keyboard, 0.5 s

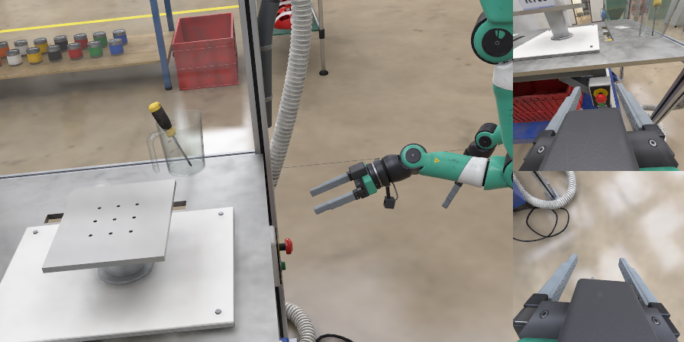R 488 1106 1702, -33 92 21, 53 0 85, 80. L 63 835 1317, -94 34 -4, -4 1 100, 69. Base. Camera 1609, -5 49 87, 100 10 0

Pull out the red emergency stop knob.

R> f45 L> d1 f46 w1
